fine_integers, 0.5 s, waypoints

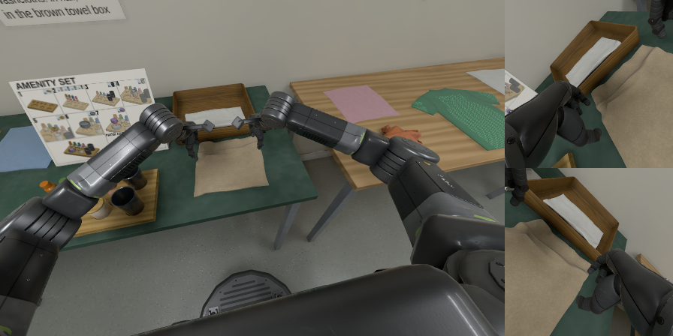R 556 -134 105, 0 0 -100, 99 14 0, 32, tips 15 14 124, 15 79 125, 6 44 75, -10 40 66, -21 39 60. L 559 83 107, 0 0 -100, -98 18 0, 33, tips 15 -14 124, 15 -79 126, 6 -44 74, -10 -41 66, -22 -39 59. Base. Head -12 52. Camera 74 -16 596, 59 -13 -80, -21 -98 0
55621,-13379,10522,20627,23679,48,3227,1499,1443,12433,1490,7944,12547,635,4395,7452,-981,4020,6619,-2102,3873,5967,55935,8340,10710,-20149,24051,47,3279,1506,-1377,12413,1499,-7942,12568,635,-4370,7412,-992,-4063,6586,-2163,-3903,5935,0,0,0,-2095,9087

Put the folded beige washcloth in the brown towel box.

55621,-13379,8022,20624,23684,43,2791,1496,1704,12433,1490,7644,12547,635,4295,7452,-998,4081,6463,-2102,3973,5967,56216,7258,7710,-20327,24533,-516,2888,1506,-1727,12413,1499,-7642,12518,585,-4370,7457,-994,-4066,6587,-2142,-3900,5943,18,13,-6,-2090,9082
